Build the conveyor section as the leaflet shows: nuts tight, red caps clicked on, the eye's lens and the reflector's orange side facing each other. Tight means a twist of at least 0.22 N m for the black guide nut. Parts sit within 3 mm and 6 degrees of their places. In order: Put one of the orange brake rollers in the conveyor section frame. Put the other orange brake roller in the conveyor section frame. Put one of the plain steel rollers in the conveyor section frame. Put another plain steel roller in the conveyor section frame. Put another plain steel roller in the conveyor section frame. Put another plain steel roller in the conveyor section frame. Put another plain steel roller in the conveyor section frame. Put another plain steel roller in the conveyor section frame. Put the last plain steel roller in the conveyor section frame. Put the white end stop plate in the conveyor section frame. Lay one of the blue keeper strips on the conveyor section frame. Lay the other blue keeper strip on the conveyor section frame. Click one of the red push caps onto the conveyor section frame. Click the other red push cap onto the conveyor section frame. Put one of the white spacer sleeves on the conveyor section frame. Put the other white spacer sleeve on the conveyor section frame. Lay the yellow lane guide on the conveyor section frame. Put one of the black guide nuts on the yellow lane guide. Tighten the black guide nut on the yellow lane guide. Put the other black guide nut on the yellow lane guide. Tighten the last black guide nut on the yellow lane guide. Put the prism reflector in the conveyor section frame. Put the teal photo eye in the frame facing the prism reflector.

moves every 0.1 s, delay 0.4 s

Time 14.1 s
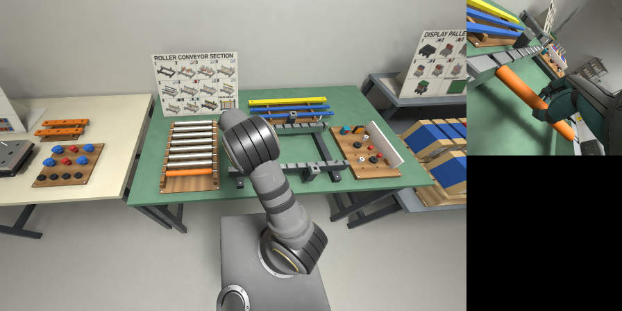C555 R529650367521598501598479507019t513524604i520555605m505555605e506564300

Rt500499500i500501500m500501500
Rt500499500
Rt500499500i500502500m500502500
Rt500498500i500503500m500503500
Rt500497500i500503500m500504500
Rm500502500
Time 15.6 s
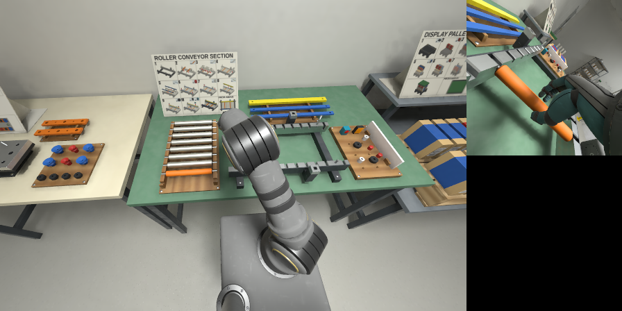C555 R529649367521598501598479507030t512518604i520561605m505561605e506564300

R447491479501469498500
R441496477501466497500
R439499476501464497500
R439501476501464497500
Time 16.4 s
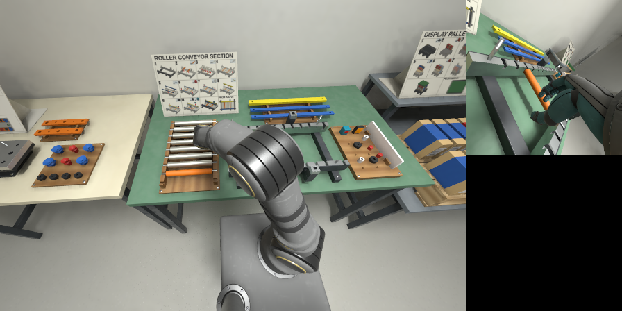C555 R504640358522597513581475553030t512518604i520561605m505561605e509555285

R439509476503463499500
R441510476502463499500
R442512477502464500500
R446514478502467500500
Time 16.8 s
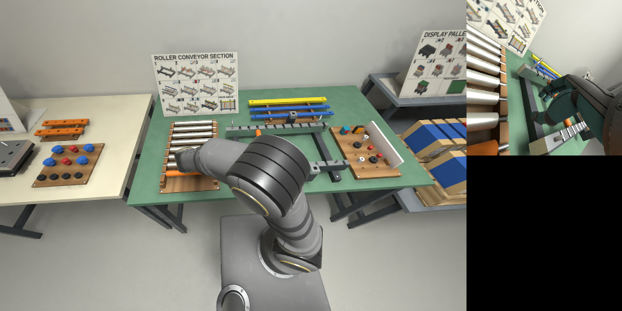C555 R486642351517596523556471577030t512518604i520561605m505561605e510553279

R457515483502473501500
R469514487502480501500
R483510493501488501500
hold
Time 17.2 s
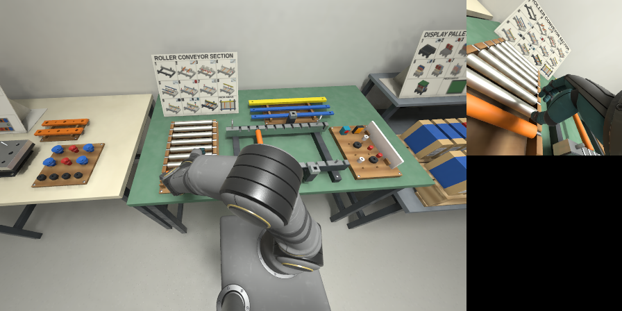C555 R463645343506595532515468593030t512518604i520561605m505561605e508554275

hold
hold
hold
hold
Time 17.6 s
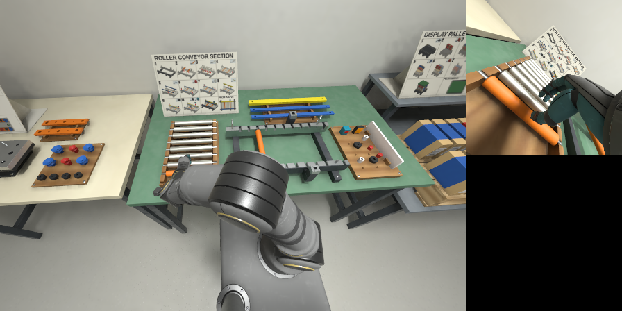C555 R453649338499594534495466594030t512518604i520561605m505561605e504555274

hold
R501499502
hold
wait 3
R501506501
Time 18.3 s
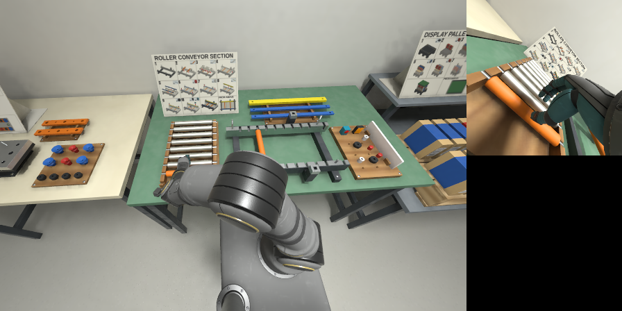C555 R452650338498594534493466594030t512518604i520561605m505561605e503556274

R501512501
R501517501
R501518501
R501517500
R501516500
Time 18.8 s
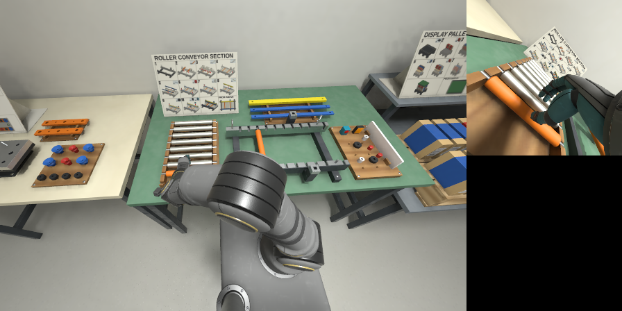C555 R452651339498594534493466594030t512518604i520561605m505561605e503556274

hold
hold
R501501501
hold
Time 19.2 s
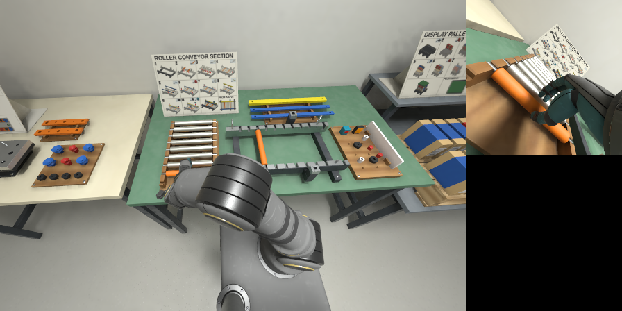C555 R452656339498594534493466594030t512518604i520561605m505561605e499558275

hold
hold
hold
R501500500
hold
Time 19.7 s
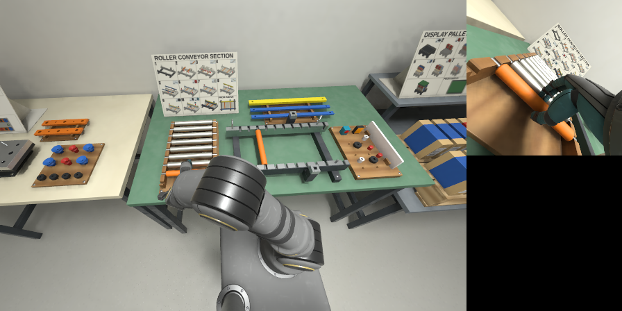C555 R452659339498594534493466594030t512518604i520561605m505561605e497560276

hold
Rt500505500i500496500m500495499
Rm500495499
Ri500496500m500495500
Rt500504500i500496500m500498500
Rt500499500i500501500m500501500
Rt501504499i499498500m500498499
Rt501510497i499496499m500495498
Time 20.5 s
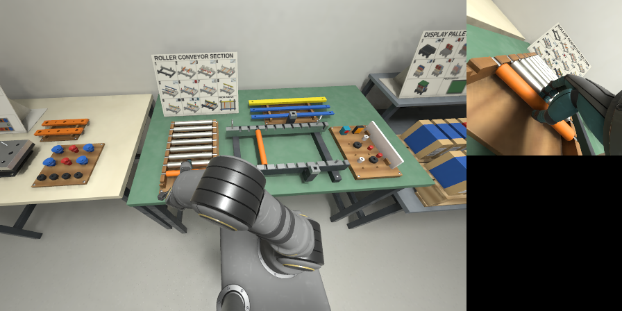C555 R452659339498594534493466594023t512522604i520558605m505558605e497560276

Rt501513497i499494499m500493498
Rt501511497i499494498
Rt501511497i499493498m500493498
R501494500
R501486500t501512497
R501476500
R502469501
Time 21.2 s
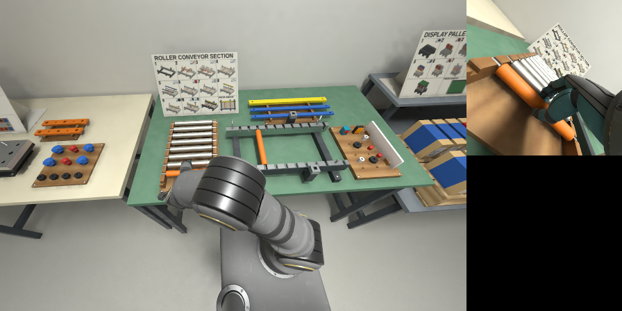C555 R452659339498594534493466594020t513524604i520557605m506557605e497560276

R509463503500504500500
R522457507499509500500
R540456512499516500500
R558462516498522500500
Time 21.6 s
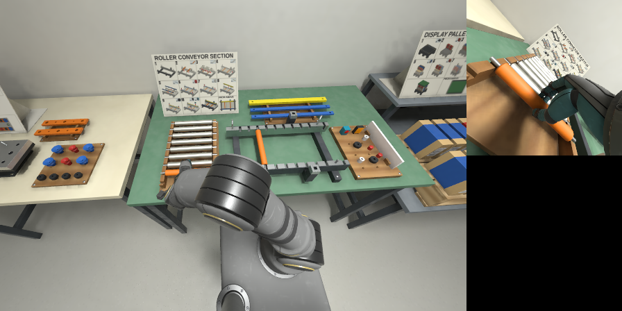C555 R452656338498594534493466594020t513524604i519556605m506556605e500558275

R571471520497527500500
R578480521497530500500
R581487522497532500500
R582492523497532500500
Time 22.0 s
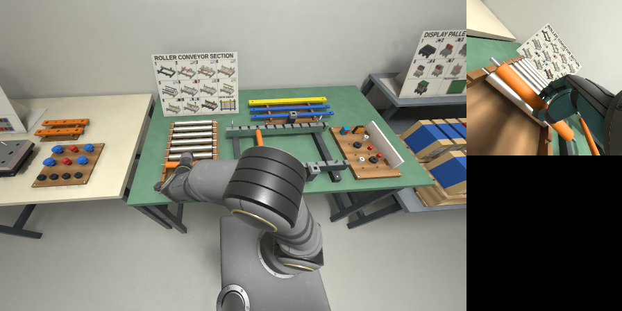C555 R458643340500594534501466594020t513524604i519556605m506556605e510552274

R583496523497532501500
R583499523498532501500
R583502523498532501500
R583504523498532501500
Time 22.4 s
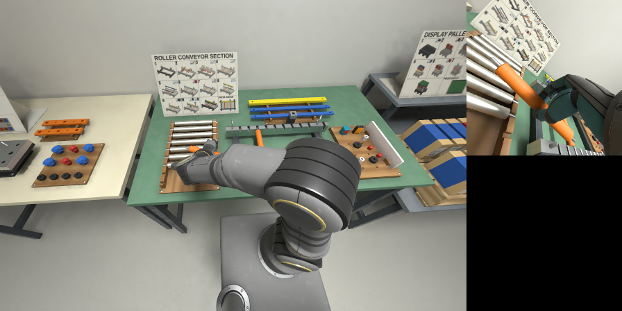C555 R482635346510595529531469590020t513524604i519556605m506556605e522548274

R583505523498532501500
R583507523498532502500
R582508523499532502500e482509526
R582510523499531502500
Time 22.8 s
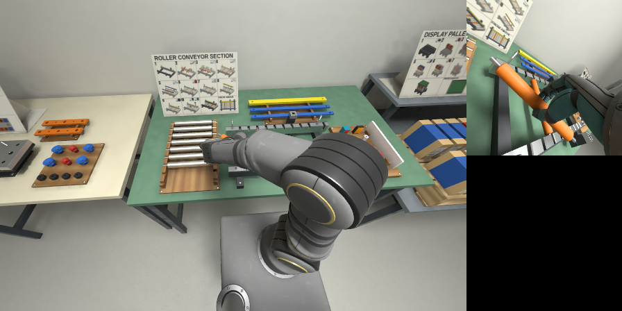C555 R509634353517596521561473574020t513524604i519556605m506556605e527548275

R580512523500531502500
R578514522500530502500
R569516519500526501500
R554516514500519501500i500495499m499494498
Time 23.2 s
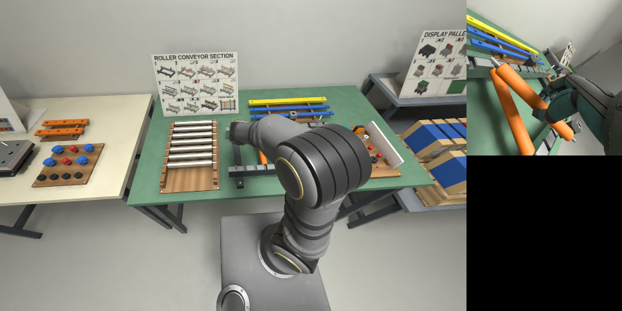C555 R536637361521597511585476548020t513524604i519556605m506556605e524549281

R535513509500512501500
R518508505
hold
hold
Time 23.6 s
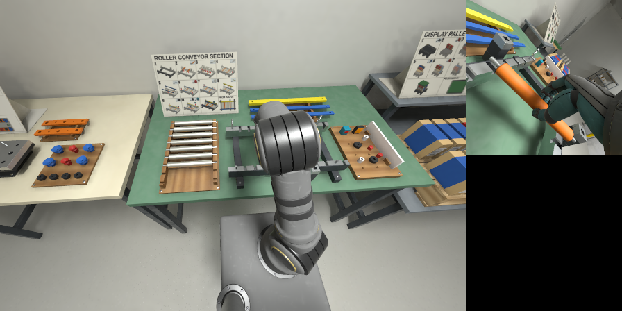C555 R562641367521598503596479516020t513524604i519556605m506556605e518556295

hold
R499506501501500499500
R499512501501499499500
R499517501
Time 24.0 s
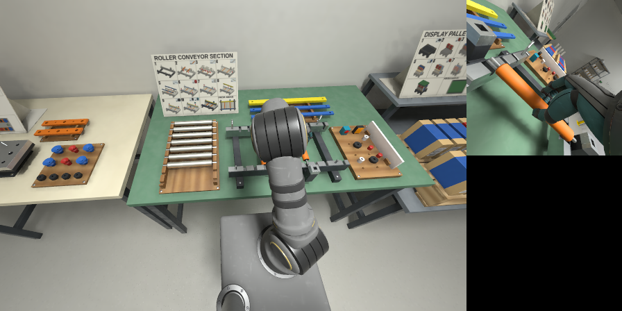C555 R571645369520598500598480506020t513524604i520556605m505556605e518560302

R500516501
R500511500
hold
hold
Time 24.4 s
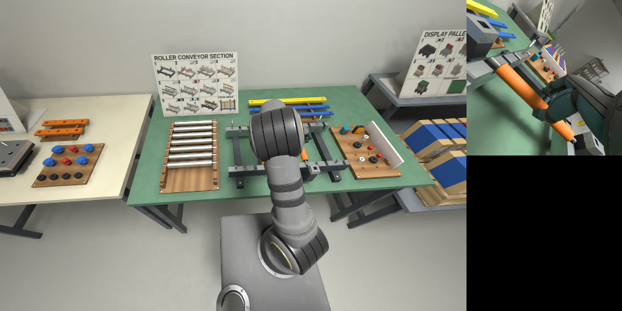C555 R571647370521598501598479506020t513524604i520556605m505556605e518561303

R500500500
hold
hold
Rt500506499i500497500m500497499
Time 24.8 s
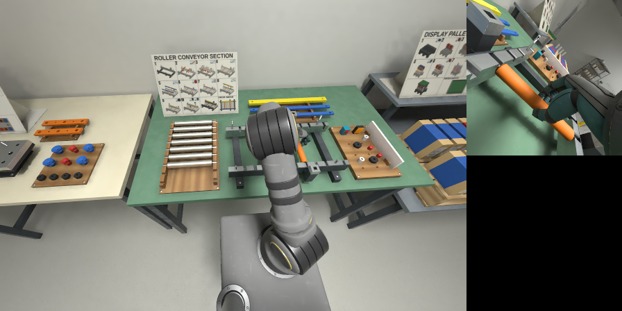C555 R570651370521598502597479507020t512524604i520556605m505556605e516563305

Rt500501500i500500501m500499500
Rt500499500i500501500m500501500
Rt500498500i500502500m500502500
Rt500498500i500502499m500502500
Rt500497500i500503500m500503500
Rt500497500
Rt500497500i500502500
Rt500497500
hold
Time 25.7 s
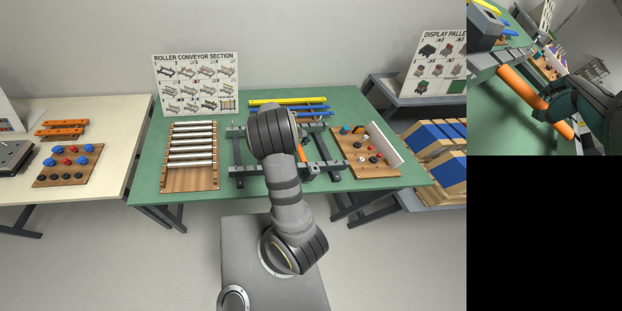C555 R570651370521598502597479507025t512522604i520559605m505559605e516563305

R501495501
R501487501
R497480500500499500500
R491478498500496500500
R476480495500491499500
R459484492500484498500
